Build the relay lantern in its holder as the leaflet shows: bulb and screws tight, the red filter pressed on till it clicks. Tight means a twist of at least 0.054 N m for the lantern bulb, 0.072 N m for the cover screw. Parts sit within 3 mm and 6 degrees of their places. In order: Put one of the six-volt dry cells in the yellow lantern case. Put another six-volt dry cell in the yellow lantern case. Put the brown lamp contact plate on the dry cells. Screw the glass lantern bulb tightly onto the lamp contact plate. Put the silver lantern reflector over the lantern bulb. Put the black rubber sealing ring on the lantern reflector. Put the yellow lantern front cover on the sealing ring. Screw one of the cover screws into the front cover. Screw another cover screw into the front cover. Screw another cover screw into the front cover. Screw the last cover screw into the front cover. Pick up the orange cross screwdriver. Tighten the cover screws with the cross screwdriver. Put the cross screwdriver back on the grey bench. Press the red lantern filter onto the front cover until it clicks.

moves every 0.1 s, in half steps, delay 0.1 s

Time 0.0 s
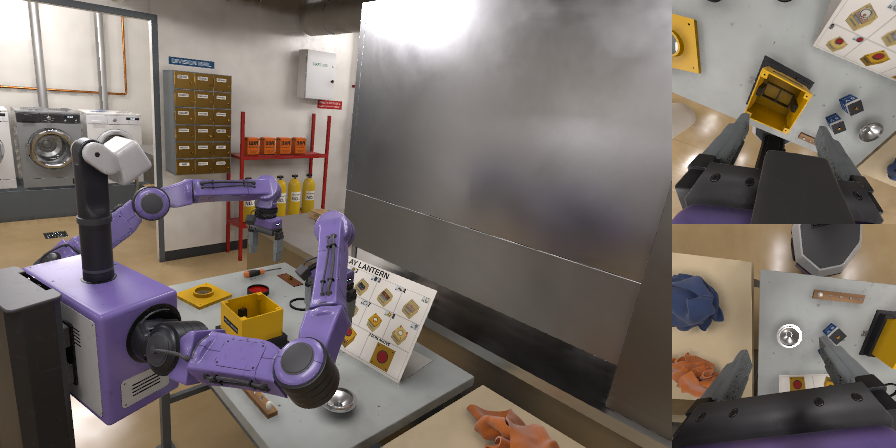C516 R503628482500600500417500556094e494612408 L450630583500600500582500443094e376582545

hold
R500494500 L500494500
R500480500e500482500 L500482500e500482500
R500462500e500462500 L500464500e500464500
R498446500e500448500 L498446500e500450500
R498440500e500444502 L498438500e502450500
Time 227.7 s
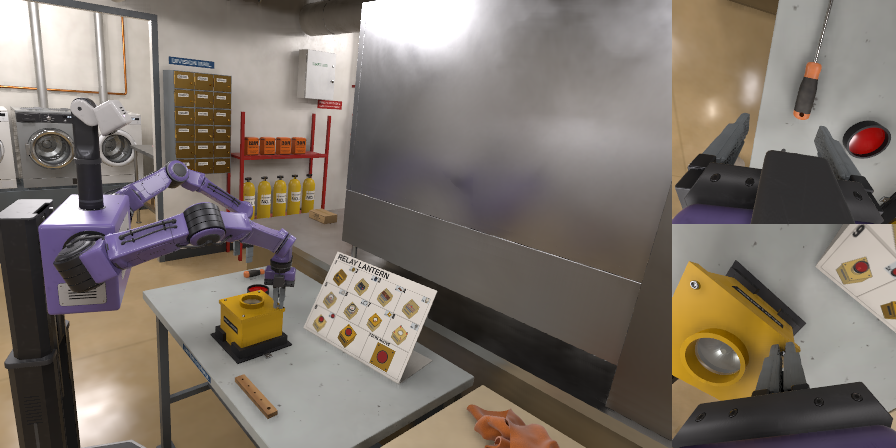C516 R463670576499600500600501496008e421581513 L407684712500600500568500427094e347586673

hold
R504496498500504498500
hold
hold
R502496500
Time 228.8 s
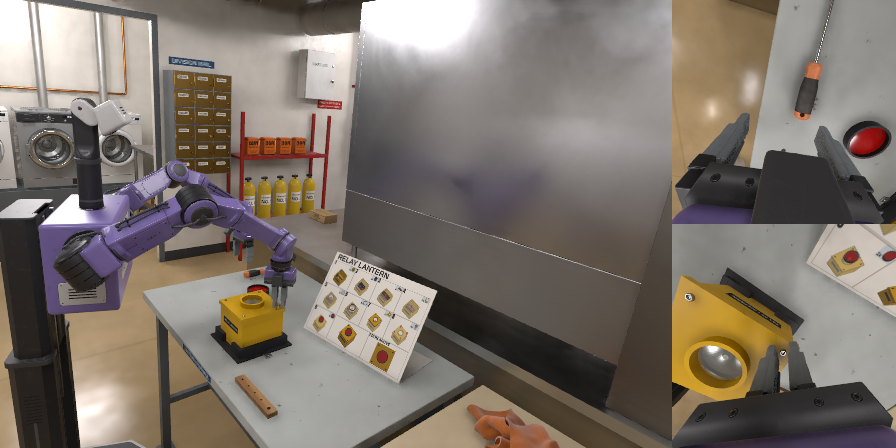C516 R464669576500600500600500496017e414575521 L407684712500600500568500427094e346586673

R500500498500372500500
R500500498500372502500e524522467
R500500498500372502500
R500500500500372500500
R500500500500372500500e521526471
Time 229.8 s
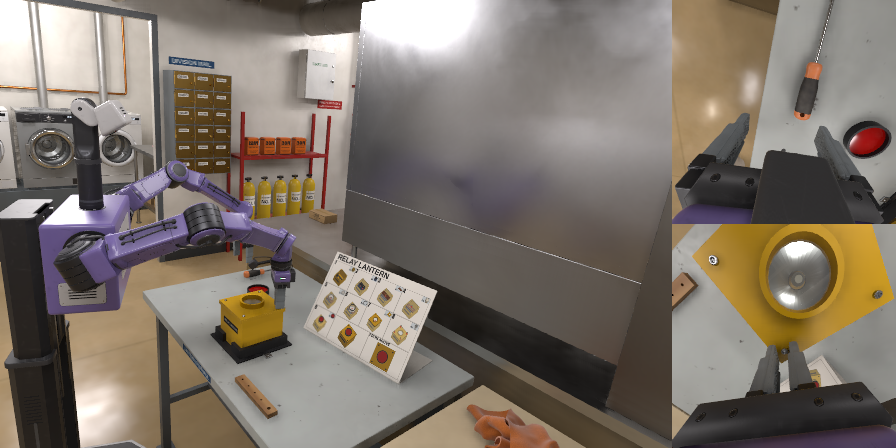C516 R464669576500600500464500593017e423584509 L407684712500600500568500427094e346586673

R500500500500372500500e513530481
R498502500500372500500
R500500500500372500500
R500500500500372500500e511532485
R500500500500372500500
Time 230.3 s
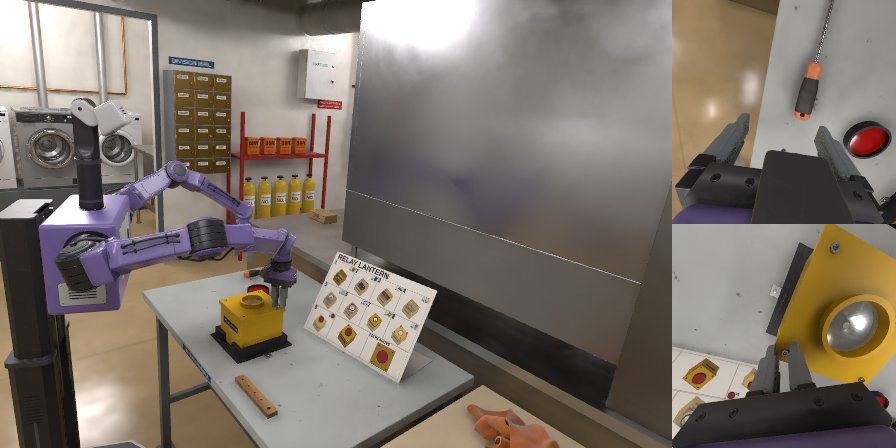C516 R464669576500600499402500521017e426591505 L407684712500600500568500427094e346586673

R500500498500372502500
R500500500500372502500e507532488
R500500500500372500500
R500502500502372500500
R498500500502372500500e506534490
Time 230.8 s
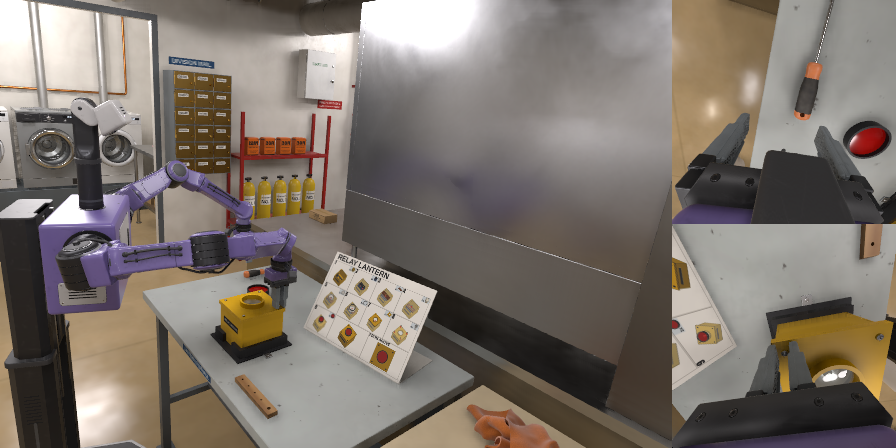C516 R464669576500600499429499429017e428598502 L407684712500600500568500427094e346586673

R498500500500372500500
R500500498500372500500
R500500500500372500500e502530494
R500500500500372502500
R500502500500372500500
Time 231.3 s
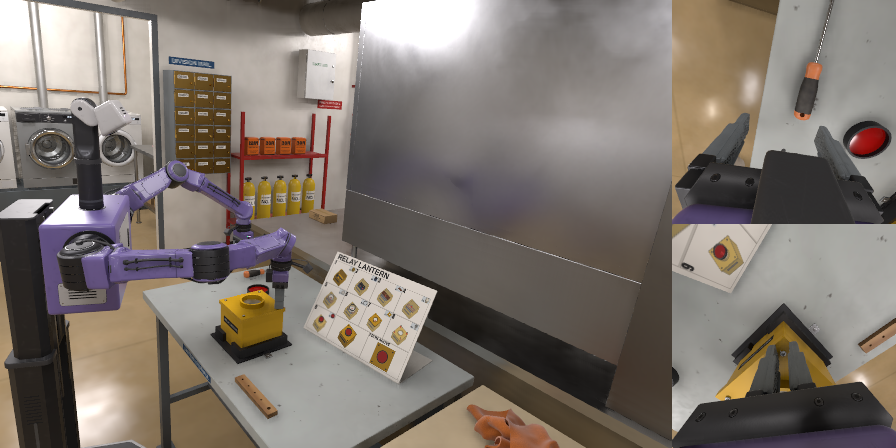C516 R464669576500600500521500402017e429605501 L407684712500600500568500427094e346586673

R500502500502372500500e502526494
R500500500502372500500e500536496
R498500500500372502500
R500500498500388500500e500530500
R500500500500416500500
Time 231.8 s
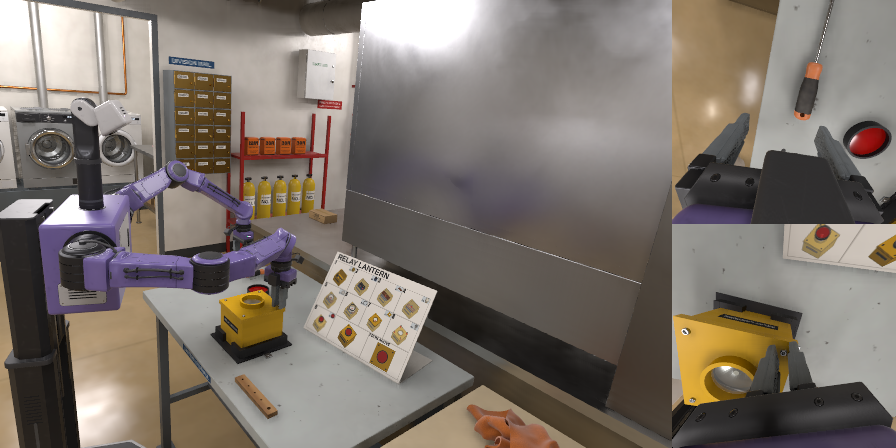C516 R464669576500600500593500464017e429612500 L407684712500600500568500427094e346586673

R500500500500440500500
R500500500500454500500e498522502
R496500502500456500500e492562508
R496498504500456500500e477614525
R500502500500466500500e468620534
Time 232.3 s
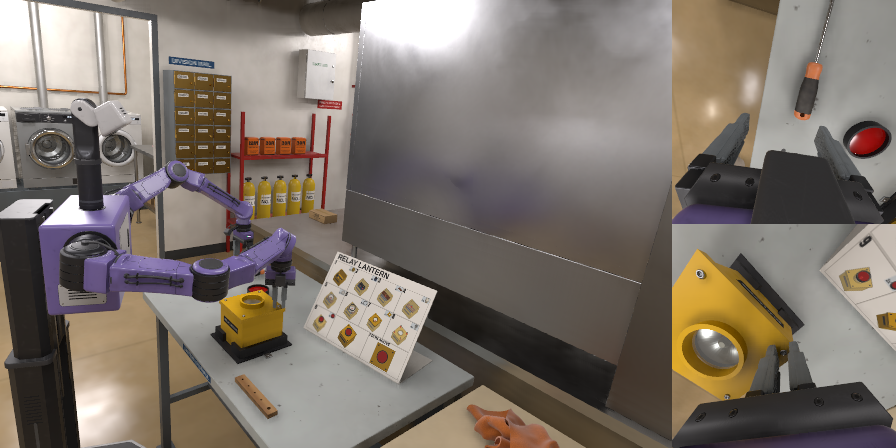C516 R464669576500600500599500516017e428618500 L407684712500600500568500427094e346586673

R504504494
hold
hold
R498500500500500500500
hold
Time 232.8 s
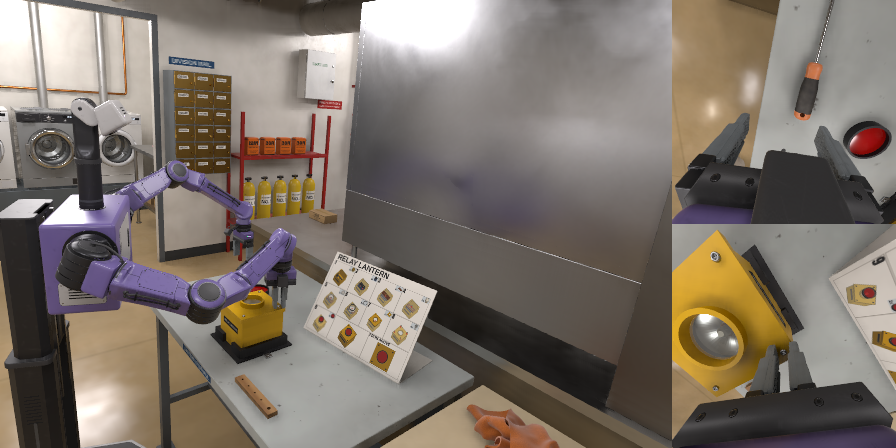C516 R464669576500600500595500530017e424633504 L407684712500600500568500427094e346586673

R500500502500502500483
R500500500500504500500
R500500500500530500500e500500502
R500500500500570500500
R500500500500606500500e504490494
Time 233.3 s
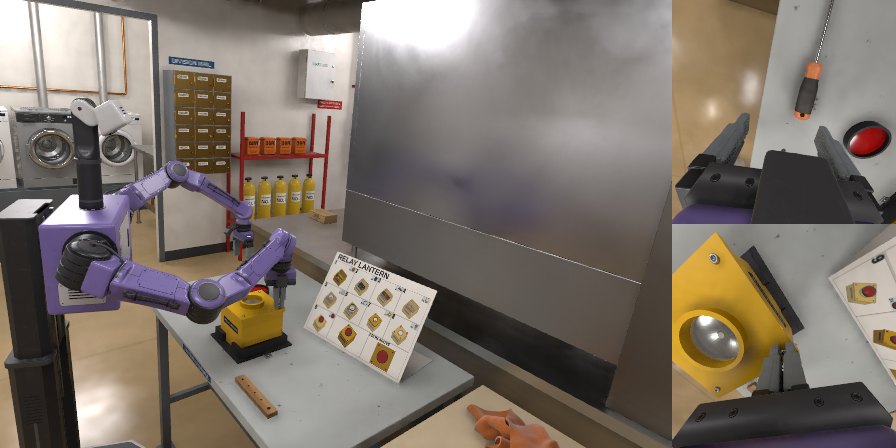C516 R464669576500600500597500525008e424633504 L407684712500600500568500427094e346586673

R500500500500624500500
R502500500498628500500e504482490
R502500500498628500500
R502500500498628498500e506480494
R502500500498628498500
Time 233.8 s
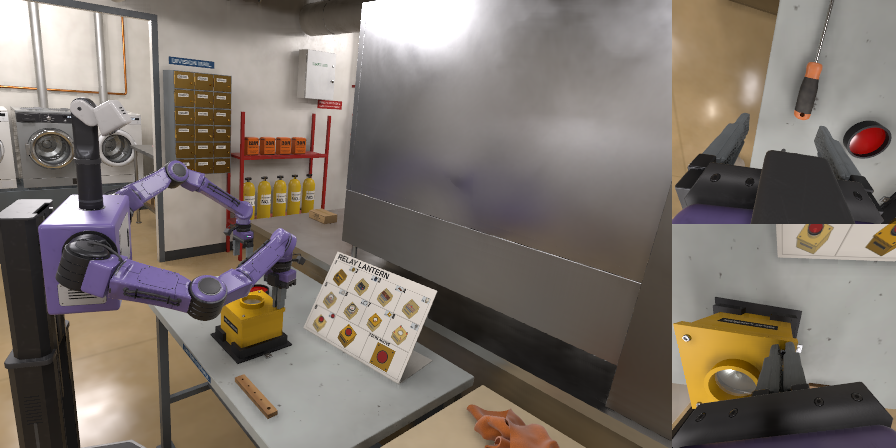C516 R464669576499600500580501440008e426629503 L407684712500600500568500427094e346586673

R502498500498628498500e504482494
R502498498500628498500
R502498498500630498500e506480494
R502498498498630498500
R502498498498628500500e504478496
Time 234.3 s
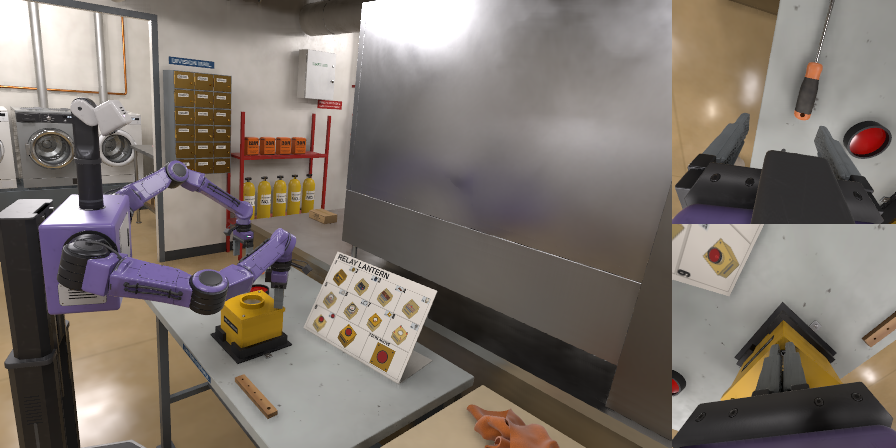C516 R464669576500600500494500400008e427624501 L407684712500600500568500427094e346586673

R502498498498628500500
R502498498498628498500e502478494
R502498498498628498500
R502498498498628498500e502480498
R502498498500628500500
